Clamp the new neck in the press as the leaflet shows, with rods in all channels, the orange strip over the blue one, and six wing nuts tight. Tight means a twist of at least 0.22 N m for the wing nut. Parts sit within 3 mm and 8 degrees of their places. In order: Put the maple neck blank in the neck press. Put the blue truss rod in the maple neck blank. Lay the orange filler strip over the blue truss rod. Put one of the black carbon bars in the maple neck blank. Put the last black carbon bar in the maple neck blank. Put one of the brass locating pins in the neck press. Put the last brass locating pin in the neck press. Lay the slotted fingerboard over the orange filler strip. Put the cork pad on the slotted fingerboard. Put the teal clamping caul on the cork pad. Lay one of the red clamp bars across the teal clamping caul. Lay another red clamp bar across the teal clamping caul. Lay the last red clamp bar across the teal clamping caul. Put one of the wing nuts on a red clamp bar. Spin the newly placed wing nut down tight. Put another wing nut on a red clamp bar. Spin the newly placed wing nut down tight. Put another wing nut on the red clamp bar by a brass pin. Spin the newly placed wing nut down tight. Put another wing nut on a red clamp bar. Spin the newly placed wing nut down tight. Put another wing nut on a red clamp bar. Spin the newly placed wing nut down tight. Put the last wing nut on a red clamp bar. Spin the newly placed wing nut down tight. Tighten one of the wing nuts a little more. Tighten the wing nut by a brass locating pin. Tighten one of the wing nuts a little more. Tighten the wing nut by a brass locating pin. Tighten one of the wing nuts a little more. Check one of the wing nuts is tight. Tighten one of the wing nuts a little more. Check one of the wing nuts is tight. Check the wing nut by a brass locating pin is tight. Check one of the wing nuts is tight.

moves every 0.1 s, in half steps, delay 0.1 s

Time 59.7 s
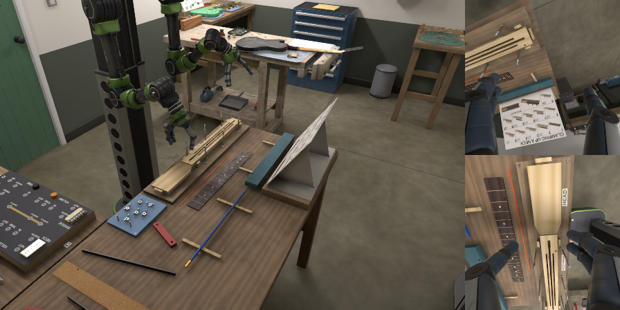C535 R454684534500600500412500547076t500453645i512546647m488546647e381661600 L514659650537591480577482561126t500575645i512426647m488426647e429661702

B506443501
B506448501
B505455501
B504463500
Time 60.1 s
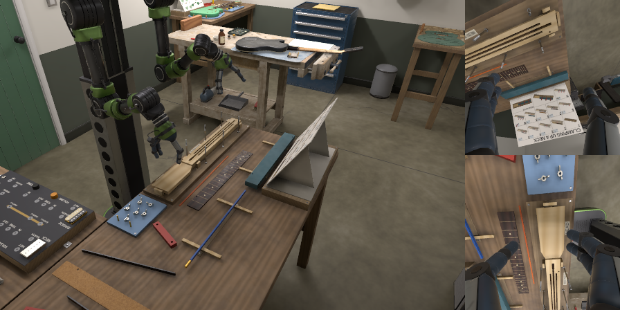C535 R444684511500600501412500547076t500453645i512546647m488546647e371661576 L504659628537591480577482561126t500575645i512426647m488426647e419661678

B503472500
B502482500
B501492500
B503494500
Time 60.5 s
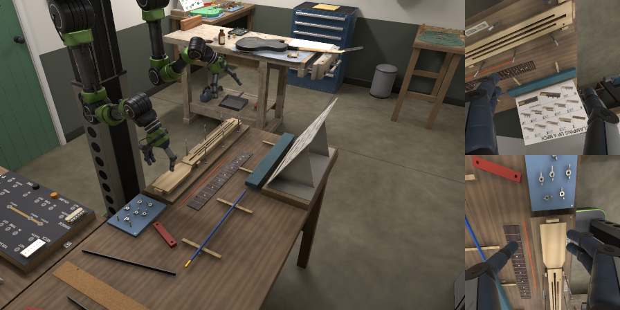C535 R440684501500600501412500547076t500453645i512546647m488546647e367661565 L500659618537591480577482561126t500575645i512426647m488426647e414661667

B508487500
B515476501
B522466500
B528458500
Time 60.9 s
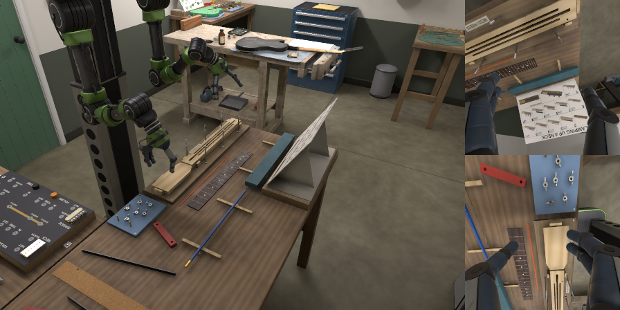C535 R441683495500600499411500546076t500453645i512546647m488546647e367661558 L501659613537590479577483561126t500575645i512426647m488426647e414661660

B532452500
B534448500
B535446500
B534448500
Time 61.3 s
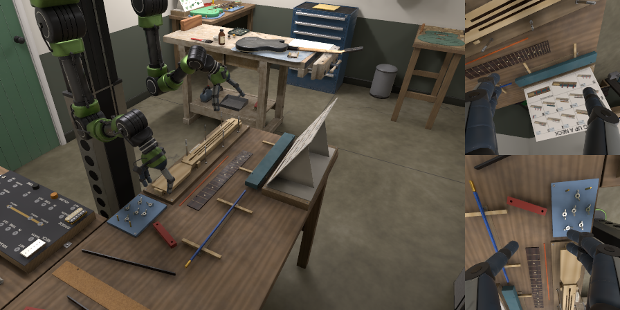C535 R443684467500600500412500547076t500453645i512546647m488546647e369661534 L504659584537591480577482561126t500575645i512426647m488426647e416661636

B532451500
B528456500
B524462500
B519471500
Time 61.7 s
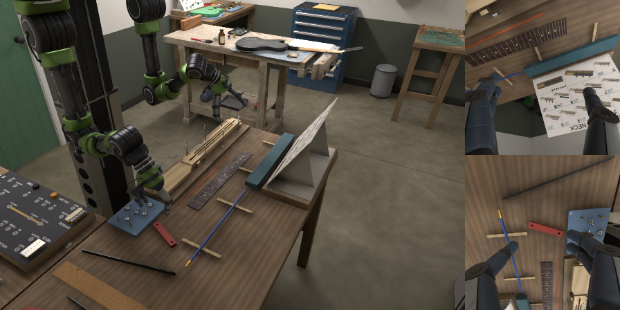C535 R445684443500600501411500547076t500453645i512546647m488546647e371661508 L505659560537591480577482561126t500575645i512426647m488426647e418661610

B512482500
B505492500
hold
hold
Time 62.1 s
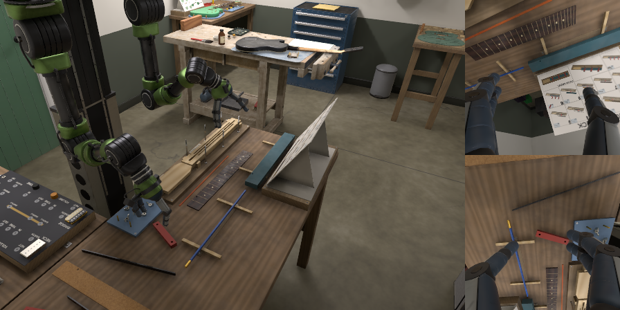C535 R446684434500600501412500547076t500453645i512546647m488546647e371661498 L506659551537591480577482561126t500575645i512426647m488426647e419661600

hold
hold
hold
L513504505501496504500
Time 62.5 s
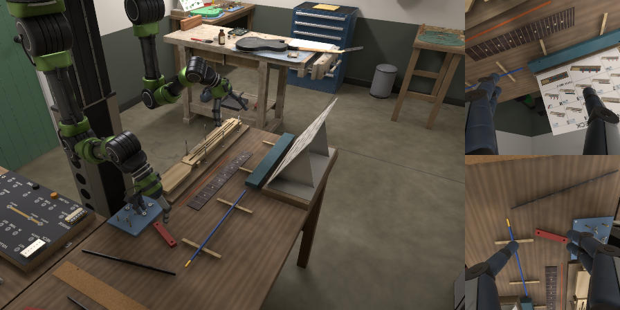C535 R446684436500600500412500547076t500453645i512546647m488546647e372661498 L506659553537591480577482561126t500575645i512426647m488426647e419661600

L528508521502492511500
L549516538500486516500
L567522550501482523500
R499498504 L580528563500478527500
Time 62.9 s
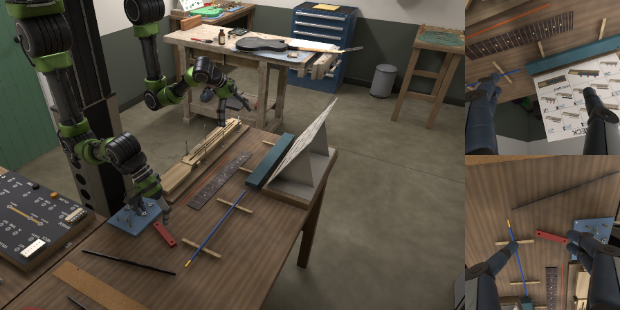C535 R446684435500600500412500547076t500453645i512546647m488546647e372661498 L511661556532593482575487565126t500575645i512426647m488426647e422661597

L586530573499474531500
L588530584499474533500
L584530591497474532500
L574530599495474532500
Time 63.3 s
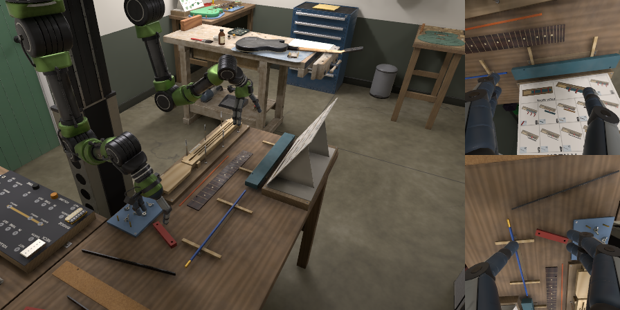C535 R446684435500600500412500547076t500453645i512546647m488546647e372661498 L525667568517597485566500575126t500575645i512426647m488426647e435660592

L564528605491474531500
L559528610489474530500
L554526613487474530500
L547526617486472527500
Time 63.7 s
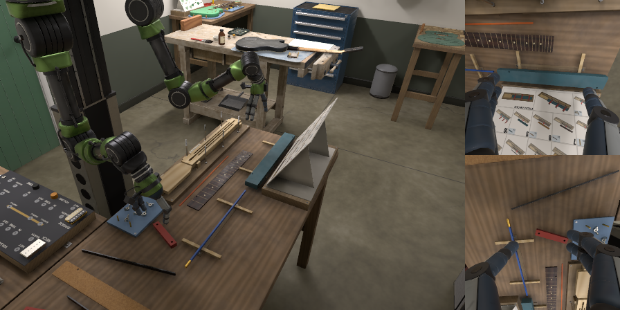C535 R446684435500600500412500547076t500453645i512546647m488546647e372661498 L536672585501598481553516583126t500575645i512426647m488426647e450656594

L540522622484472527500
L528520628482474525500
L519520632480474524500
L510520634479474522500
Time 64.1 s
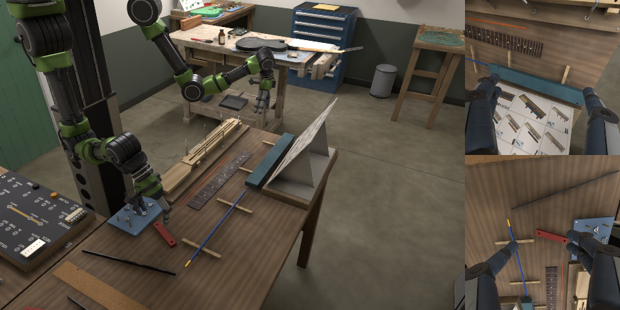C535 R446684435500600500412500547076t500453645i512546647m488546647e372661498 L543676605489595470535532588126t500575645i512426647m488426647e462651601

L504520634477472519500
L496516634477472519500
L488514633476472517500
L480514633476472517500
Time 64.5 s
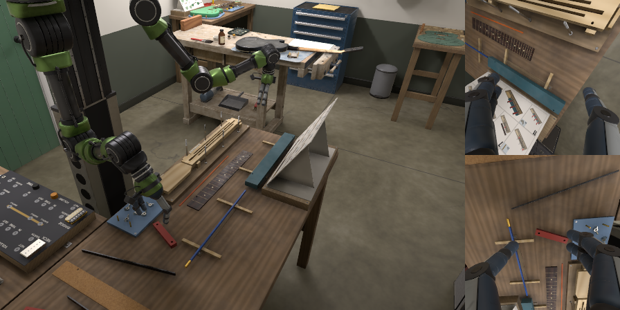C535 R446684436500600500412500547076t500453645i512546647m488546647e371661498 L544680627484588455516547587126t500575645i512426647m488426647e469646613

L472514633474472515500
L464514631473472512500
L457512628473472510500
L450512622472472508500
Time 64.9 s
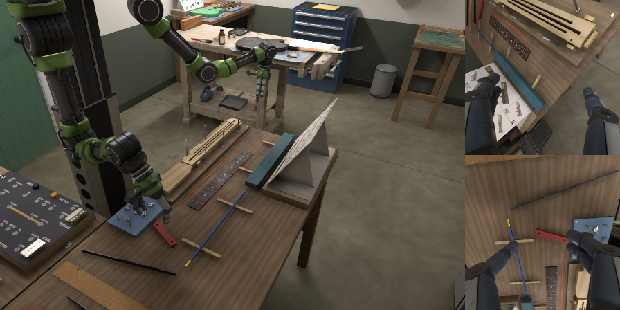C535 R446684436500600500412500547076t500453645i512546647m488546647e372661498 L540682649485578439498561579126t500575645i512426647m488426647e472640627

L442508618472472506500
L434506616472472504500
L429502615472472504500
L426498606473472502500
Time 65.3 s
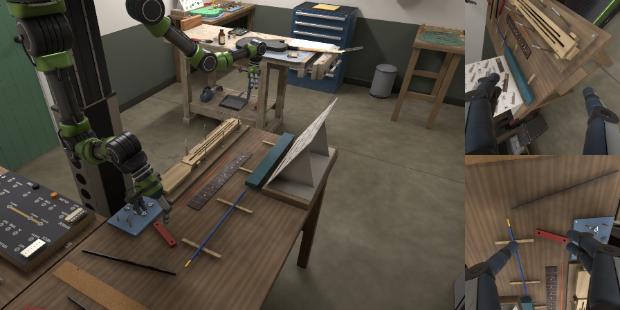C535 R446684436500600500412500547076t500453645i512546647m488546647e372661498 L530684669493566425483573566126t500575645i512426647m488426647e471633642

L429496597475474501500
L438494576480478499500
L450494556485484501500
L468494532492490500500
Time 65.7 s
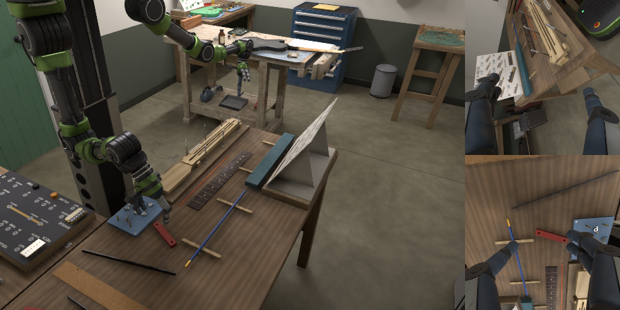C535 R446684436500600500412500547076t500453645i512546647m488546647e372661498 L520683684505554416474582551126t500575645i512426647m488426647e467626656

hold
hold
L496498499
hold
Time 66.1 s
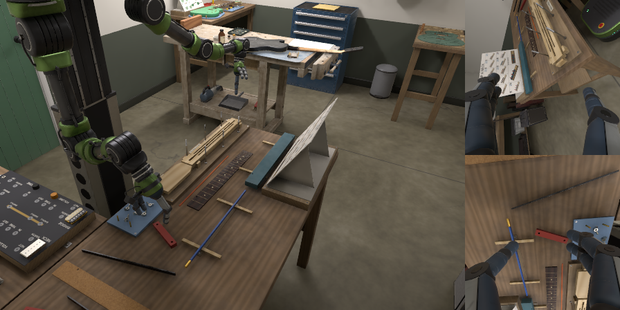C535 R446684436500600500412500547076t500453645i512546647m488546647e372661498 L517683687507552415473583548126t500575645i512426647m488426647e465624659

hold
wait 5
R496500499500498500500
R497502497498496502500
R497502495495492503500
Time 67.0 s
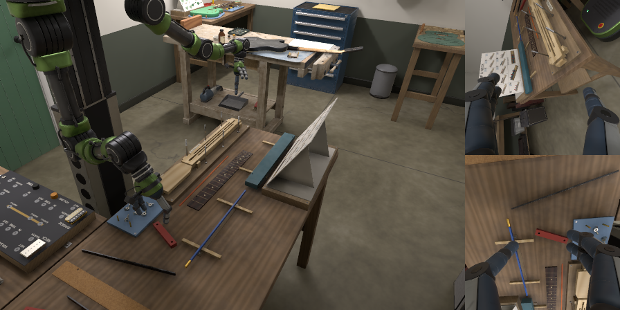C535 R446684436500600500411500546076t500453645i512546647m488546647e372661498 L517683687507552415473583549126t500575645i512426647m488426647e465624659

R499504496493488505500
R499504494490482508500
R502506492486478509500
R502506490483474511500
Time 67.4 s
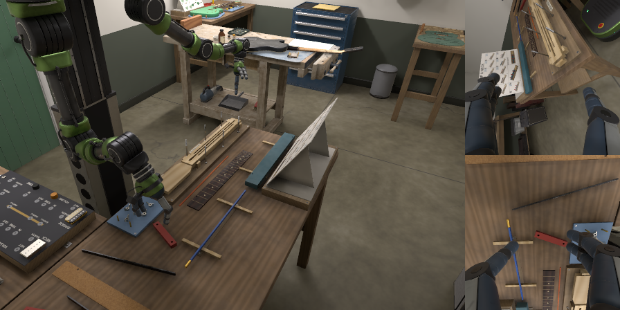C535 R446685435497600496409499541076t500453645i512546647m488546647e372661498 L517683687507552415473583549126t500575645i512426647m488426647e465624659

R502508490481470510500
R505508489481466512500
R507508487478462514500
R512508484476458517500
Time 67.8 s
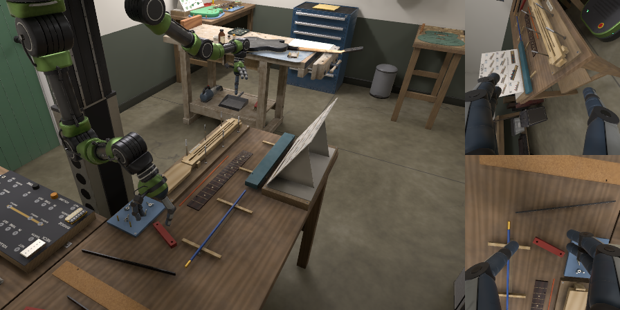C535 R447686433492599485403496525076t500453645i512546647m488546647e372661498 L517683687507552415473583549126t500575645i512426647m488426647e465624659

R516508483472454516500
R522506485469450518500
R526504485469446520500
R530502486466440521500
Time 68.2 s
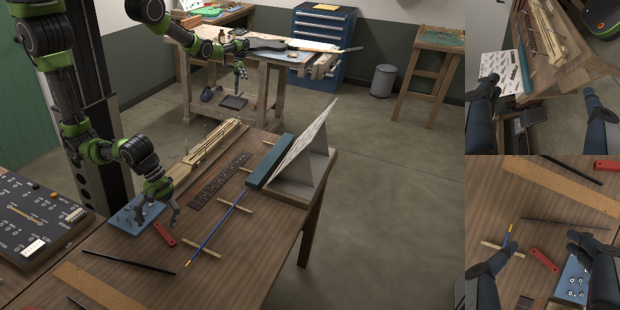C535 R450687430489594468401489501076t500453645i512546647m488546647e373661498 L517683687507552415473583549126t500575645i512426647m488426647e465624659

R536502486465436521500
R545500490463434520500
R553498494463430520500
R560496499460426522500
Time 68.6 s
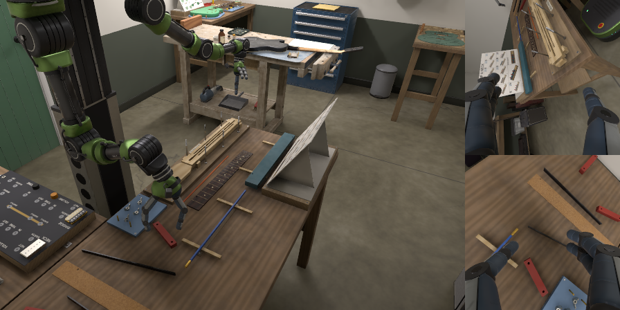C535 R456687428493584446408474470076t500453645i512546647m488546647e374661498 L517683687507552415473583549126t500575645i512426647m488426647e465624659

R567496505458422521500
R573496513456420521500
R581496523456416521500
R587496534454414522500
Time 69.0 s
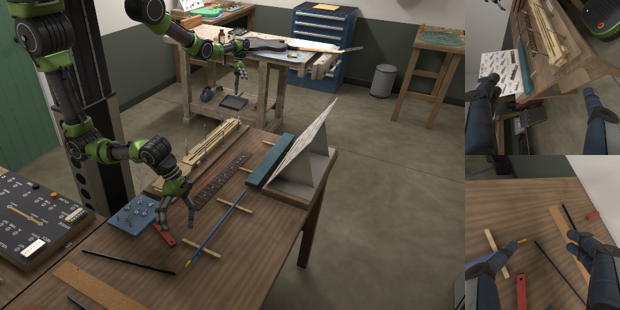C535 R468687428511569428433452443076t500453645i512546647m488546647e376661498 L517683687507552415473583549126t500575645i512426647m488426647e465624659

R590498547454410522500
R591500560454408522500
R590502572454406520500
R588504582452404520500
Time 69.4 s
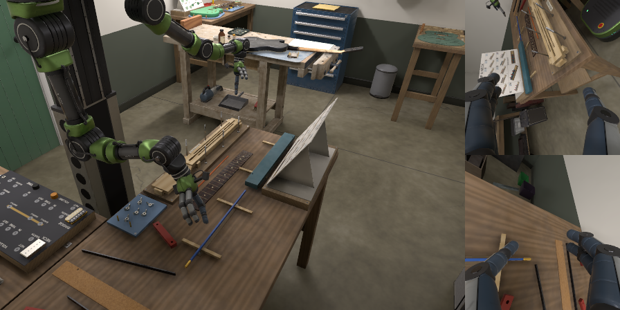C535 R484686435542552426473429435076t500453645i512546647m488546647e378661498 L517683687507552415473583549126t500575645i512426647m488426647e465624659

R582504589451404518500
R576502591451404518500
R566498587451406516500
R558494579450408513500
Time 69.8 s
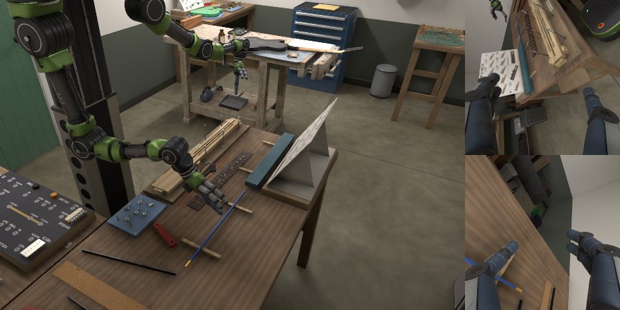C535 R499686449573540445514412454076t500453645i512546647m488546647e379660499 L517683687507552415473583549126t500575645i512426647m488426647e465624659

R548490570448410513500
R539490564448412511500
R529492560448414511500
R522494556446416510500
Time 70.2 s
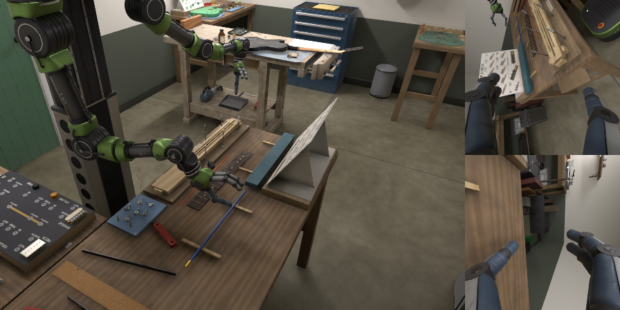C535 R509685463591535477535406496076t500453645i512546647m488546647e382660499 L517683687507552415473583549126t500575645i512426647m488426647e465624659

R512500554446416512500
R503506552446418512500
R496510546447420515500
R491514541447422515500
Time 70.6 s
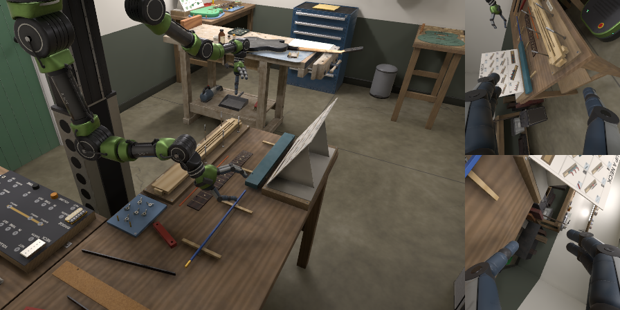C535 R512685473591539511532414541076t500453645i512546647m488546647e384659498 L517683687507552415473583549126t500575645i512426647m488426647e465624659

R484516533447422515500
R477520528447424515500
R473522518447426515500
R471524512449428515500
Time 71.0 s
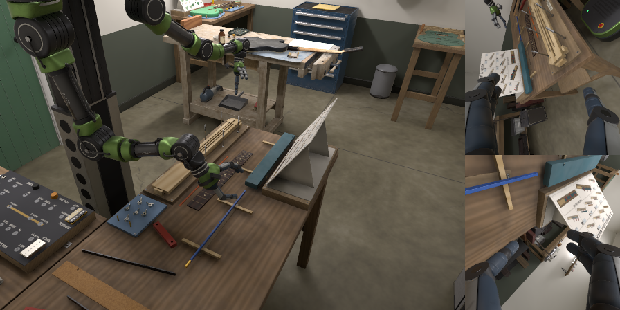C535 R510688480576554535512434575076t500453645i512546647m488546647e387659497 L517683687507552415473583549126t500575645i512426647m488426647e465624659

R470524505451430516500
R468522497451434516500
R467522490453436516500
R469520485453440516500
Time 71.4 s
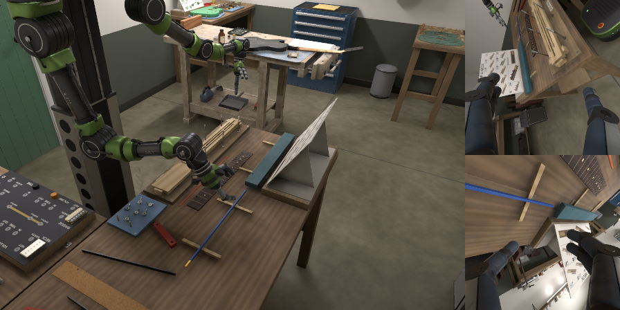C535 R505693482554572544482459589076t500453645i512546647m488546647e389658496 L517683687507552415473583549126t500575645i512426647m488426647e465624659

R470516479455442516500
R471514475458444515500
R474512471460448515500
R474510469462452514500
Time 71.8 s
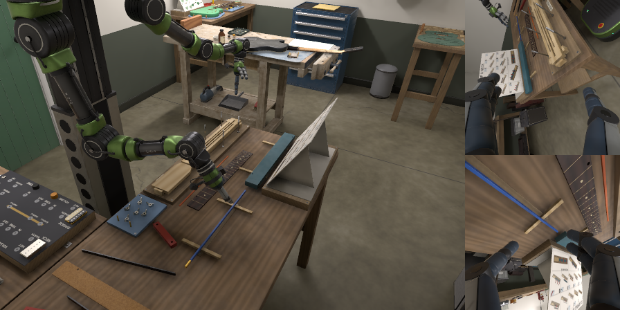C535 R500696479532587538454479586076t500453645i512546647m488546647e391658496 L517683687507552415473583549126t500575645i512426647m488426647e465624659

R478506468464454514500
R481504467466456513500
R483502467469460511500
R485500468471464510500
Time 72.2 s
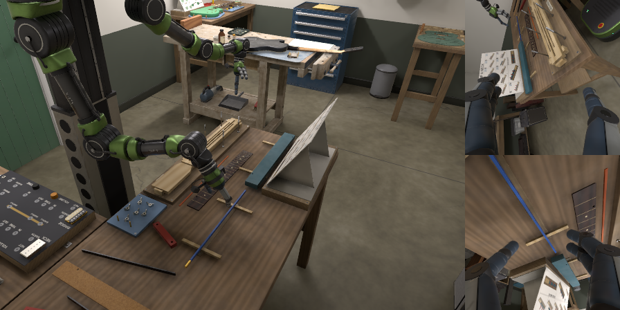C535 R496698473516596525433492574076t500453645i512546647m488546647e393657495 L517683687507552415473583549126t500575645i512426647m488426647e465624659

R486498470475468511500
R490498473477472509500
R491496475479476510500
R493498478482478508500
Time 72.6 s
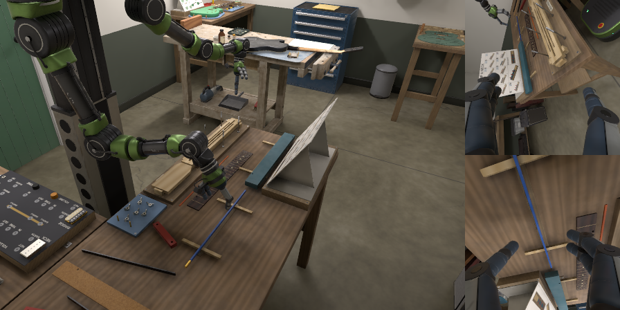C535 R494698468506599512420498560076t500453645i512546647m488546647e394657495 L517683687507552415473583549126t500575645i512426647m488426647e465624659

R494496480484482507500
R493498484487486505500
R494496488491490502500
R495498493494492501500
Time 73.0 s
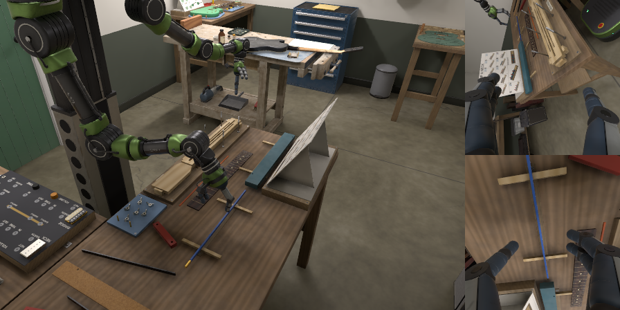C535 R493698464501600502414499551076t500453645i512546647m488546647e395656495 L517683687507552415473583549126t500575645i512426647m488426647e465624659

R497498495
hold
hold
hold
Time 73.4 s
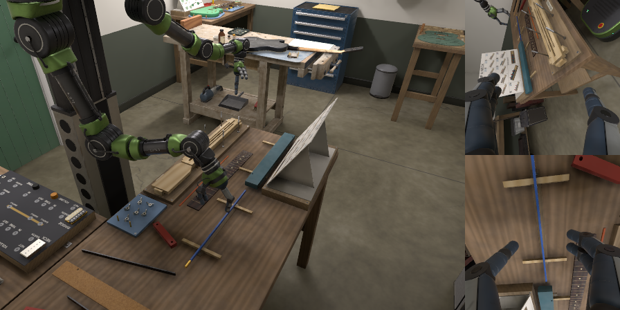C535 R493698463500600500412500548076t500453645i512546647m488546647e395657495 L517683687507552415473583549126t500575645i512426647m488426647e465624659

hold
hold
R497500497
hold
hold
R496498499
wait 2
R496500499t500501500i500499500m500499500
R497508495t500509500i500491500m500491500
R497518493t500512500i500488500m500488500
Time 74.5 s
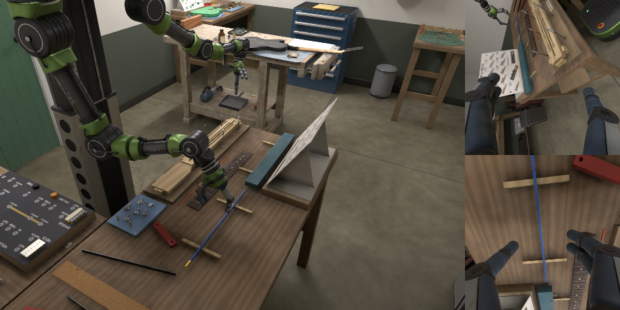C535 R493698463500600500412500548076t500453645i512546647m488546647e395657495 L517683687507552415473583549126t500575645i512426647m488426647e465624659

R498530489t500512500i500488500m500488500
R499540487t500512500i500488500m500488500
R499550485500500500500t500512500i500488500m500488500
R499556485t500512500i500488500m500488500
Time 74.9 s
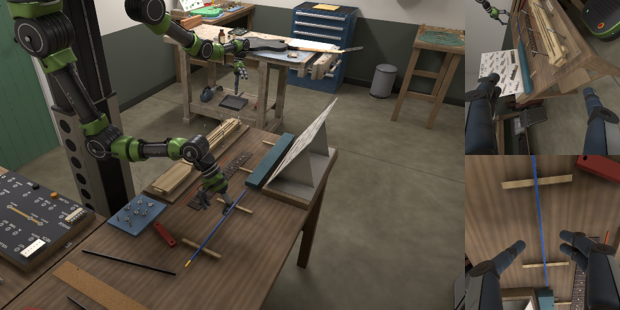C535 R493702462500600500412500548051t500466645i512534647m488533647e395657495 L517683687507552415473583549126t500575645i512426647m488426647e465624659

R497560485t500503500i500499500m500499500
R495562487500500500500t500509497i500492498m500492498
R494560488t500503500i500496500m500496500
R494554492t500509498i500492498m500492498
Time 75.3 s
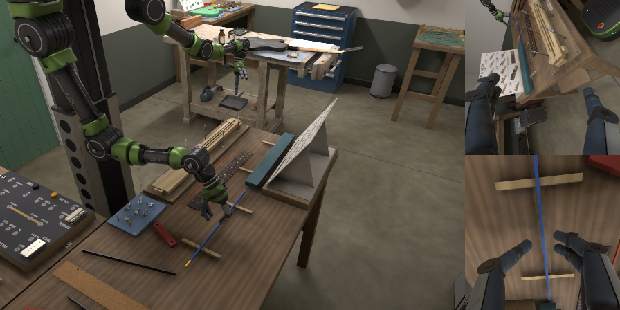C535 R493712459500600500412500548033t500475645i512525647m488525647e395656494 L517683687507552415473583549126t500575645i512426647m488426647e465624659

R495544497t500518493i500485495m500485495
R496534499t500502500i500498500m500498500
R496520499t500510497i500491498m500491498
Rt500490505i500506503m500506503
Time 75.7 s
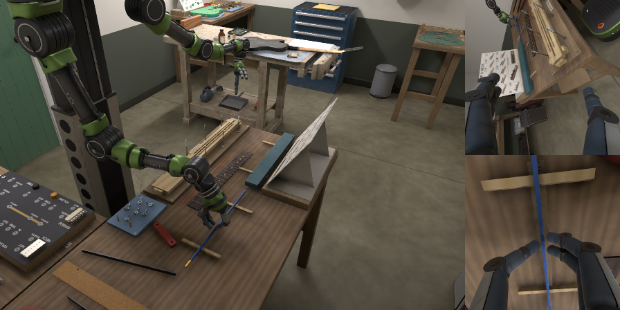C535 R492721459500600500412500548006t500490641i512513643m488513643e395656494 L517683687507552415473583549126t500575645i512426647m488426647e465624659

hold
hold
R498500500t500496501
hold
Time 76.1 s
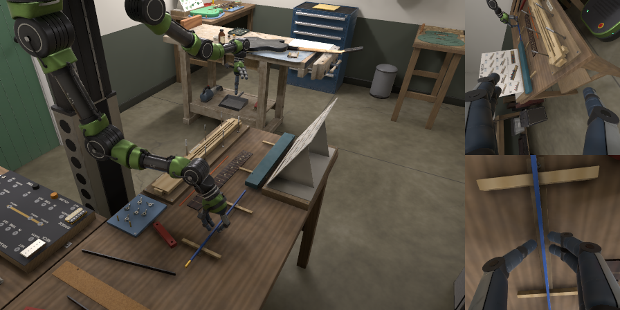C535 R492722458500600500412500548019t500481645i512518646m488517646e395656494 L517683687507552415473583549126t500575645i512426647m488426647e465624659

Rt500505500i500496500m500496500
hold
Rt500505500i500495500
Rt500505500i500495500m500496500
